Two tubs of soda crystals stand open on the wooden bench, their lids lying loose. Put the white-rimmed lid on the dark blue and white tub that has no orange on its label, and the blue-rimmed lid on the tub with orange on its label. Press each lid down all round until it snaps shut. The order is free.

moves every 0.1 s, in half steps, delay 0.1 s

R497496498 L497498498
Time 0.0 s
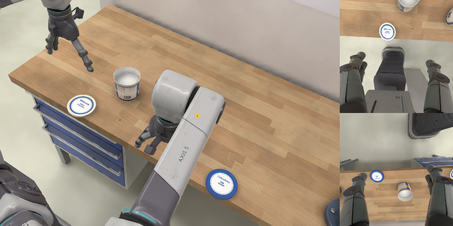C551 R510660346500600500413500550126t500425646i512574647m488574647e479607257 L436652422500600500587500450126t500575645i512426647m488426647e353633442

R516502505
R544512512
R568532519
R578552521
R578568521 L497496501
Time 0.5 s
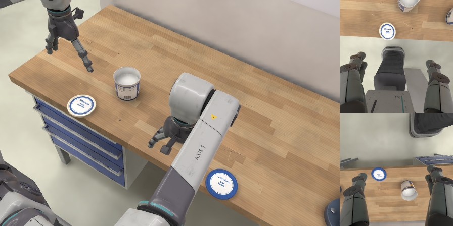C551 R521665349499600500413500550126t500425646i512574647m488574647e483608261 L436652422500600500587500450126t500575645i512426647m488426647e353633442

R572574520 L496496500
R566578518
R561580518
R560586517
R560588517
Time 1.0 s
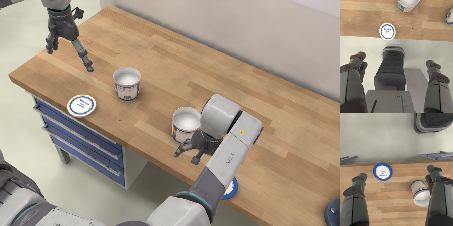C551 R540687355499600499413499550126t500425646i512574647m488574647e495615271 L436652422500600500587500450126t500575645i512426647m488426647e353633443

R558588516
R555588517
R555590517
R554588516
R548580513
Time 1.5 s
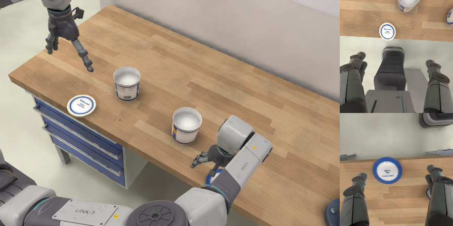C551 R556712359499600499413500550126t500425646i512574647m488574647e505624283 L436652422500600500587500450126t500575645i512426647m488426647e353633443

R541566513
R531546511
R521530508
R511516504
hold
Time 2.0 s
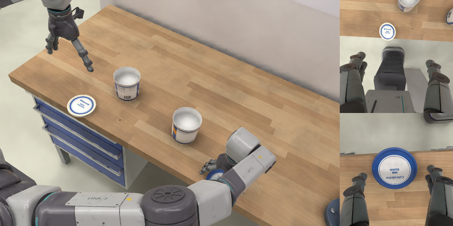C551 R566727362499600499413500550126t500425646i512574647m488574647e510631294 L436652422500600500587500450126t500575645i512426647m488426647e353633443

R497496498501500498500
hold
hold
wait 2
R494492499
hold
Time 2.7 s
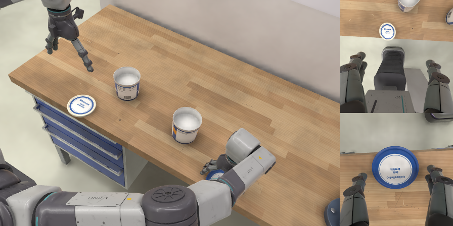C551 R566728362500600500413500550126t500425646i512574647m488574647e510631295 L436652422500600500587500450126t500575645i512426647m488426647e353633443

hold
hold
hold
R497498498
R498504499
R498508499
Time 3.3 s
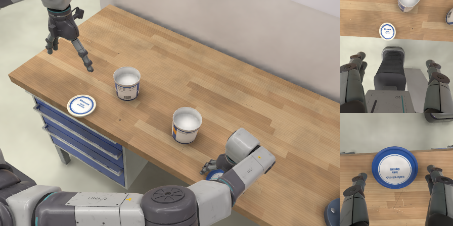C551 R566727362500600500413500550126t500425646i512574647m488574647e510631294 L436652422500600500587500450126t500575645i512426647m488426647e353633443

R498508499
R498506499
R498506499
R497506498
R497508498
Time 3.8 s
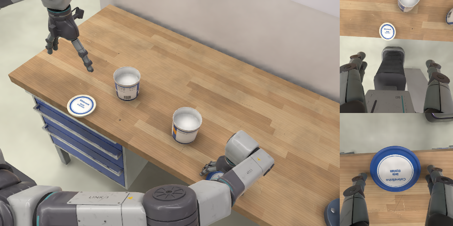C551 R566731362500600500413500550126t500425646i512574647m488574647e510632296 L436652422500600500587500450126t500575645i512426647m488426647e353633443

R497508498
R497506498
R497496498
hold
hold
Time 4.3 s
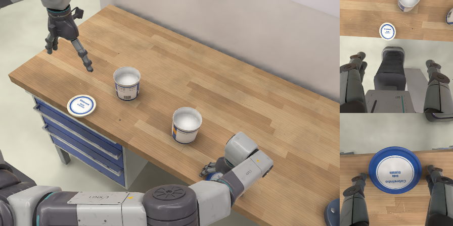C551 R566732362500600500413500550126t500425645i512574647m488574647e510633296 L435652422500600500587500450126t500575645i512426647m488426647e353633443

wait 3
Rt500504500i500496500m500496500
Rt500509500i500491500m500491500
Rt500512500i500488500m500488500
Rt500511500i500488500m500488500
Rt500510500i500489500m500489500
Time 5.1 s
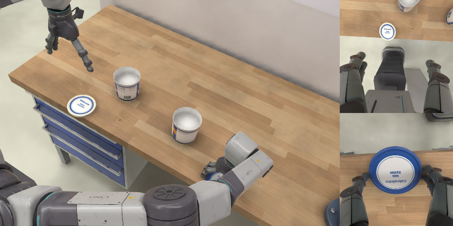C551 R566732362500600500413500550117t500432645i512566647m488566647e510633296 L436652422500600500587500450126t500575645i512426647m488426647e353633443

Rt500504502i500495501m500495501
Rt500519504i500484503m500485503
Rt500535503i500473503m500473503
Rt500540501i500469502m500469502
Rt500541500i500466500m500467500
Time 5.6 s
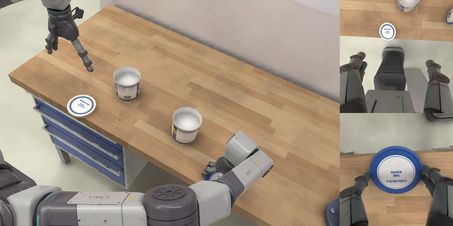C551 R566732362500600500413500550110t500435646i512562647m488562647e510633296 L436652422500600500587500450126t500575645i512426647m488426647e353633443

R497498498t500542499
R497486498
R496472500
R492454505
R486440508503500499500
R475422515505500499500
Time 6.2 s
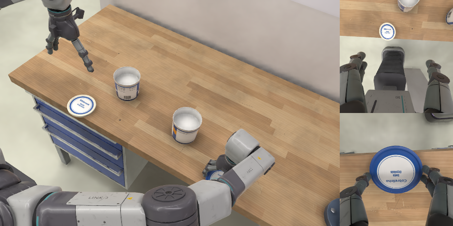C551 R566727362500600500413500550109t500435646i512561647m488561647e510631295 L436652422500600500587500450126t500575645i512426647m488426647e353633443

R462412524507500500500
R453414535507500500500
R444422543506500501500
R434434552506500501500
R428444557509500501500
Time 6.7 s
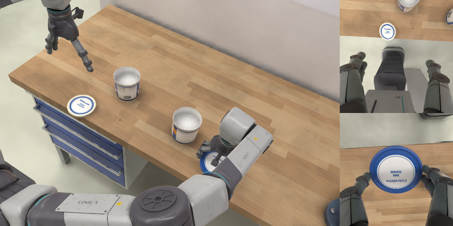C551 R556707370501600506413497550109t500435646i512561647m488561647e506623290 L436652422500600500587500450126t500575645i512426647m488426647e353633443

R429460556509500501500
R430470554506500501500
R445484542504500500500e498490522
R461494530e502498520
R473500519
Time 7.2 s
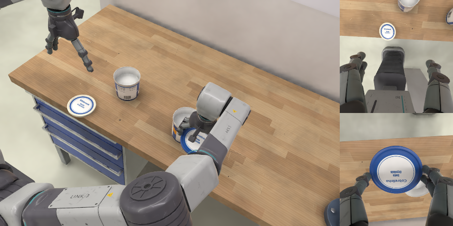C551 R539698385501599512413494550109t500435646i512561647m488561647e503616293 L436652422500600500587500450126t500575645i512426647m488426647e353633442

R481498512
R486498508
R490498506
hold
hold
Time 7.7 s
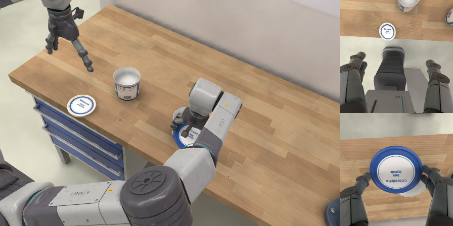C551 R535698389500599513413494550109t500435646i512561647m488561647e503615295 L436652422500600500587500450126t500575645i512426647m488426647e353633442

R497496498
hold
R496496502
R496500523
R496502546502500501500
R496502561
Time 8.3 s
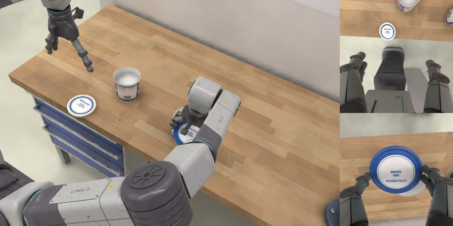C551 R534699392500599513413494550109t500435646i512561647m488561647e503615297 L436652422500600500587500450126t500575645i512426647m488426647e353633442

R495502562
R495508560
R495514555
R495516544
R495512532
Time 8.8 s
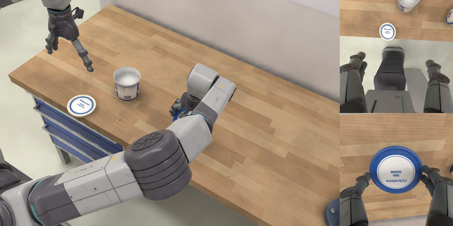C551 R534702408500599513413493550109t500435646i512561647m488561647e503615314 L436652422500600500587500450126t500575645i512426647m488426647e353633442

R497504521
R497500517500500500500
R497498512
R497498510498500499500e504516521
R498498508494500499500e504520524
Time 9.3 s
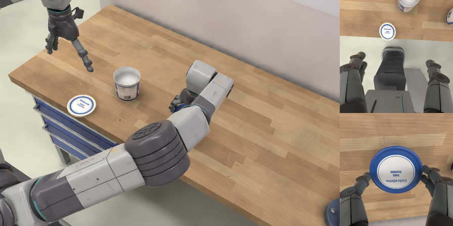C551 R534704414499599513413493550109t500435646i512561647m488561647e502617321 L436652422500600500587500450126t500575645i512426647m488426647e353633442

R497500505488500500500e500518531
R497500505488500500500
R495502504488500500500e498516531
R495502501489500498500
R497502501492500498500e500516523
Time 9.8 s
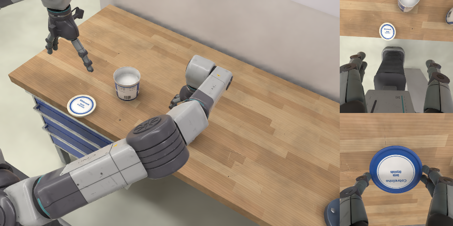C551 R534705415499600503413498550109t500435646i512561647m488560647e503620327 L436652422500600500587500450126t500575645i512426647m488426647e353633442

hold
R497498498
R497496498
hold
R498498499
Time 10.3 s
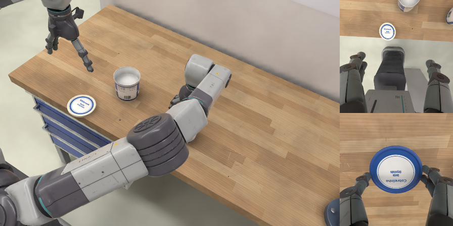C551 R534706415500600500413500550109t500435646i512561647m488560647e503621328 L436652422500600500587500450126t500575645i512426647m488426647e353633442

R498506499
R497514498
R497518498
R497524498499500502500
hold
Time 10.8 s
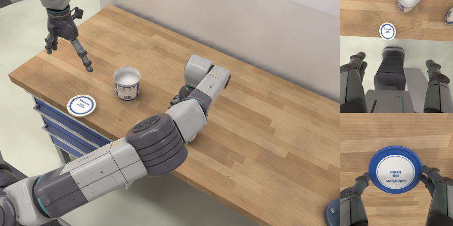C551 R534707415501600501413500550108t500434646i512560646m488560647e503622329 L435652421500600500587500450126t500575645i512426647m488426647e353633442

hold
R498510496
R498502496
R497496498
R497490498e504510500
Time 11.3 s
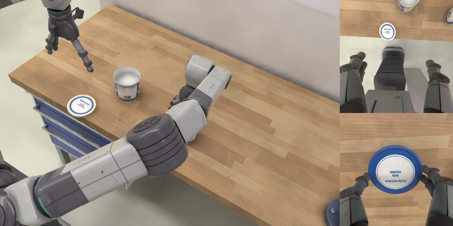C551 R534707415500600500413499550108t500434646i512560646m488559647e503622329 L436652422500600500587500450126t500575645i512426647m488426647e353633442

hold
hold
hold
hold
R497494498t500532502i500476501m500476501
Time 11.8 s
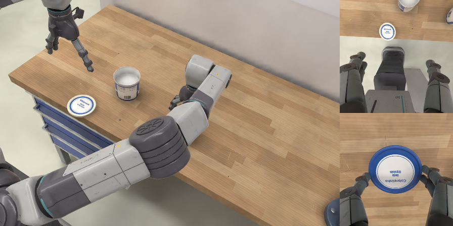C551 R534707415500600500413500550108t500434646i512560646m488559647e503623328 L436652422500600500587500450126t500575645i512426647m488426647e353633442

R497496498t500511502i500492501m500492501
Rt500499500i500501500m500501500
R497496498t500499500i500501500m500501500
Rt500499500i500502500m500502500
Rt500499500i500502500m500502500
Rt500496500i500505500m500506500
Rt500491499i500510500m500511500
Rt500493500i500509500m500510500
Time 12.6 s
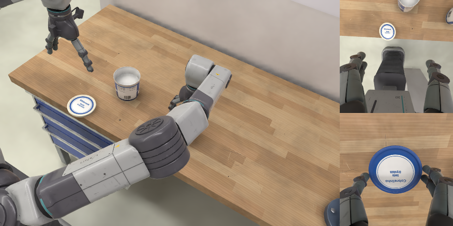C551 R534707415500600500414500550117t500430645i512565646m488564646e503623328 L436652422500600500587500450126t500575645i512426647m488426647e353633442

Rt500497500
Rt500501501
L496504502
R497488498 L490526517e480500509
R498476496 L483552532e460494516
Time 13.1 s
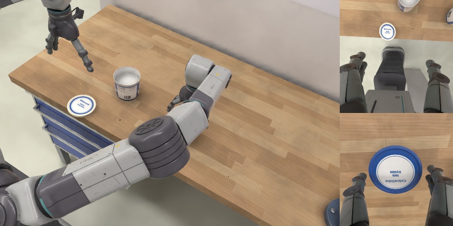C551 R534707415500600500413500550126t500424645i512574646m488574646e503623328 L436652422500600500587500450126t500575645i512426647m488426647e353633443

R497464493 L480578537e449494519
R498456485 L482596534e458512519
R503446464 L485606528
R507444446 L488604523
R509454431 L489604522
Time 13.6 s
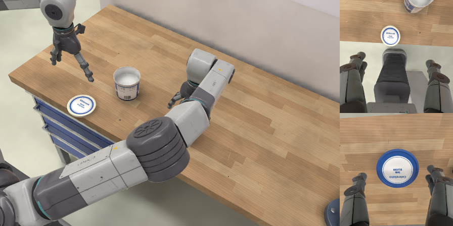C551 R534698411500600500413500550126t500425646i512574646m488574646e503619323 L432674431500600500587500450126t500575645i512426647m488426647e342636448

R510466417 L487608522
R510478413498500499500 L487604522
R510486417 L488604521
R508492428 L489606522
R506496448 L490602520
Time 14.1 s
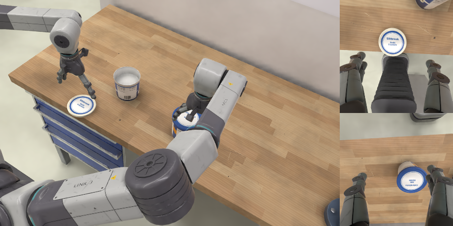C551 R538690390500600501413500550126t500425646i512574646m488574646e504617302 L430703437500600500587500450126t500575645i512426647m488426647e337650451

R501496471e505512484 L490586517
L491570515
L493548512
L495532509
L496512502
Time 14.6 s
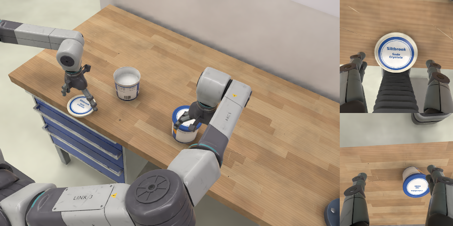C551 R539690383500600500413500550126t500425646i512574646m488574646e505619295 L428725441500600500587500450126t500575645i512426647m488426647e335660452

hold
hold
hold
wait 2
L496496500
L494496499
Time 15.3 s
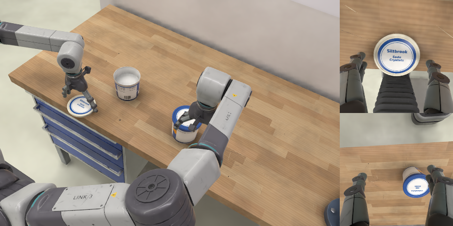C551 R539690383500600500413500550126t500425646i512574646m488574646e505619295 L428727442500600500587500450126t500575645i512426647m488426647e335660452

hold
hold
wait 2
L498504499
L498508499
L498510499
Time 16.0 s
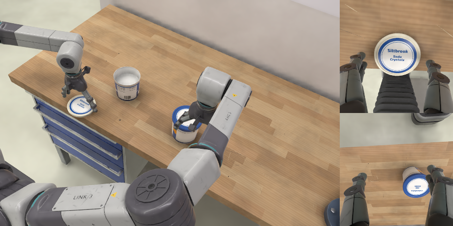C551 R539690383500600500413500550126t500425646i512574646m488574646e505619295 L428728442500600500587500450126t500575645i512426647m488426647e334661452

L498510499
L497510498
L497508498
L497508501
L497508501
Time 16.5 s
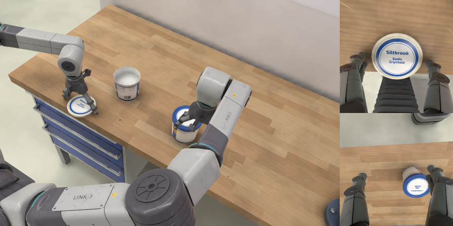C551 R539690383500600500413500550126t500425646i512574646m488574646e505619295 L428731442500600500587500450126t500575645i512426647m488426647e334662452

L498508499
L498508499
L497496498
hold
hold
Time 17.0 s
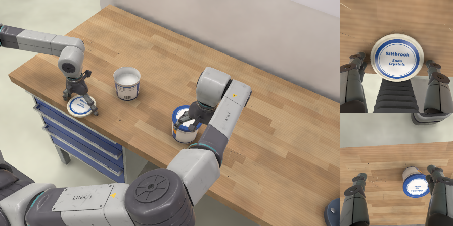C551 R539690383500600500413500550126t500425646i512574646m488574646e505619295 L428732442500600500587500450126t500575645i512425646m488425646e335663452

L497498501
hold
hold
L498498499t500494500i500506500m500506500
Lt500488500i500512500m500512500
Lt500488500i500512500m500512500
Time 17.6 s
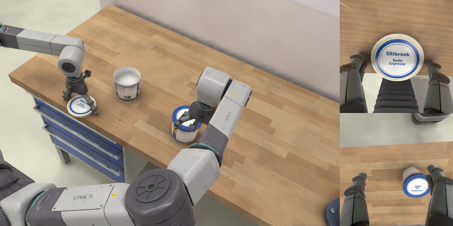C551 R539690383500600500413500550126t500425646i512574646m488574646e505619295 L428732442500600500587500450126t500574645i512427647m488427647e335663452

Lt500489500i500512500m500512500
Lt500496501i500501500m500501500
Lt500489504i500510503m500510503
Lt500473504i500522503m500522503
Lt500461502i500533502m500533502
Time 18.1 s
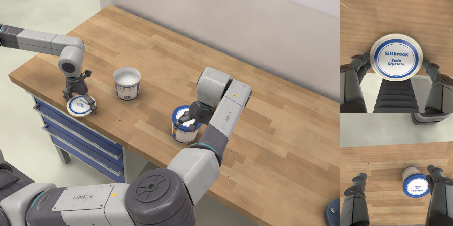C551 R539690383500600500413500550126t500425646i512574646m488574646e505619295 L428732442500600500587500450112t500566646i512436646m488436646e335663452

Lt500461501
Lt500459499i500533500m500533500
hold
L498490499
L498478499
L500462500501504498500
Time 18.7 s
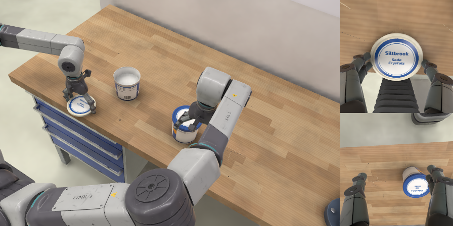C551 R539690383500600500413500550126t500425646i512574646m488574646e505619295 L428731442500600500587500450109t500565646i512439647m488439647e335662452

L503448502502510497500
L511430504505520496500
L520418510506528494500
L531418514507532492500
L540422519507534492500
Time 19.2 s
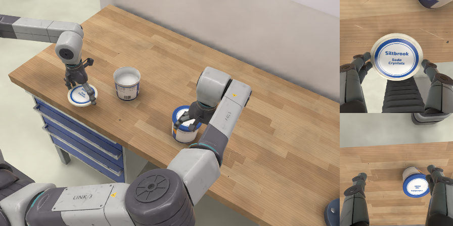C551 R539690383500600500413500550126t500425646i512574646m488574646e505619295 L432715444504600503577499436109t500565646i512439647m488439647e335656452

L550428525507534492500
L556438527507532492500
L560450529507530492500
L558466528507528492500
L549480523506518494500
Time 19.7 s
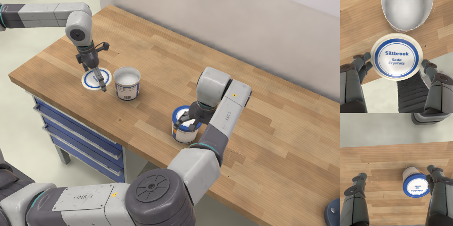C551 R539690383500600500413500550126t500425646i512574646m488574646e505619295 L447699451512599507555499416109t500565646i512439647m488439647e345649449

L536490517502508497500
L523496512
L512500507
L507500504
L503500502
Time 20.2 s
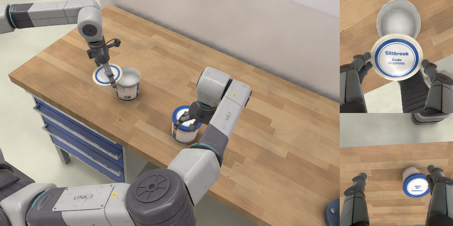C551 R539690383500600500413500550126t500425646i512574646m488574646e505619295 L455698455514599507550499413109t500565646i512439647m488439647e353648446

hold
hold
hold
L522504513503502499500
L547510526
L556516527
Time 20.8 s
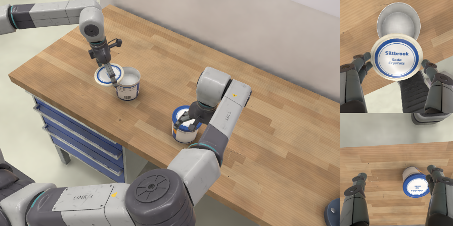C551 R539690383500600500413500550126t500425646i512574646m488574646e505619295 L458698456514599508549500413109t500565646i512439647m488439647e356649445

L549518527500500500500
L538518523
L526512515
L517506510
L512500507
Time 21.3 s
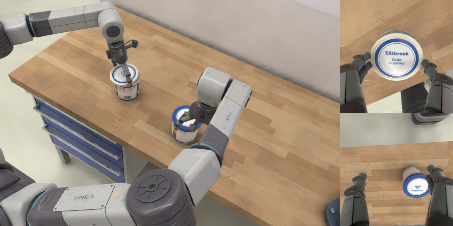C551 R539690383500600500413500550126t500425646i512574646m488574646e505619295 L471703463513599508549500413109t500565646i512439647m488439647e371651435

L507498504
L505498503
L502500504
L500504500
L498504499
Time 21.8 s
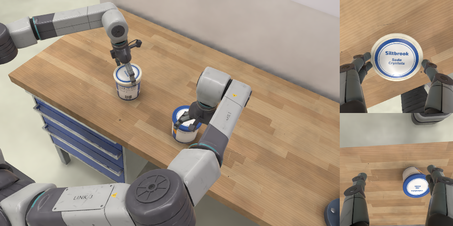C551 R539690383500600500413500550126t500425646i512574646m488574646e505619295 L473704465514599508549500413109t500565646i512439647m488439647e375652431

L498506499
L498506499
L497508498
L497506498
hold
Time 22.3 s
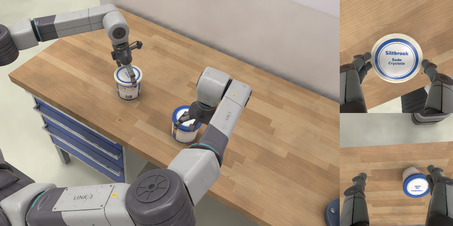C551 R539690383500600500413500550126t500425646i512574646m488574646e505619295 L474706465514599508549500413109t500565646i512439647m488439647e376652430

hold
L497502501
L499502502
L499502502
L499502502
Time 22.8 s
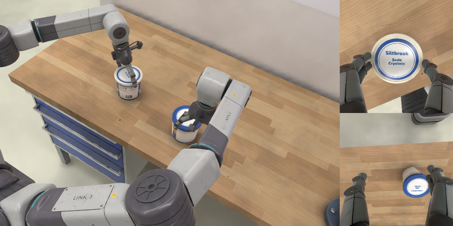C551 R539690383500600500413500550126t500425646i512574646m488574646e505619295 L474706465514599508549500413109t500565646i512439647m488439647e377653430

L499502502
hold
hold
L498508499
L498516499
L497520501
